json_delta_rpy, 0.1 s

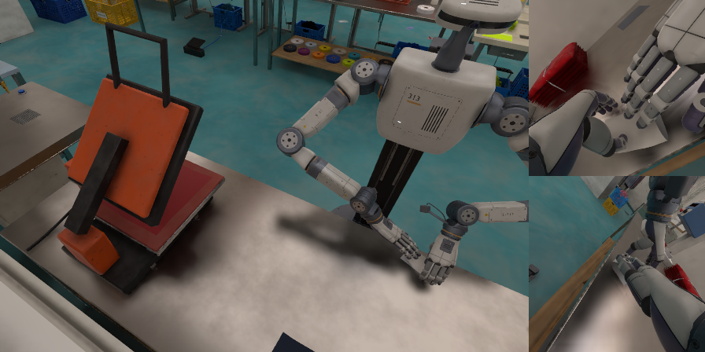R 378 68 761, 17 16 -97, -8 99 15, 29, tips 55 104 75, 27 143 96, 4 153 102, -17 145 97, -40 123 85. L 387 210 766, 7 0 -100, -100 1 -7, 58, tips 14 -26 123, 21 -98 126, 4 -98 126, -12 -99 122, -28 -99 105. Base. Camera 1077 -57 1712, -60 -33 -73, -50 87 2

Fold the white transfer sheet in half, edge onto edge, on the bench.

{"right": {"position": {"x": -0.7, "y": 1.6, "z": -10.3}}}
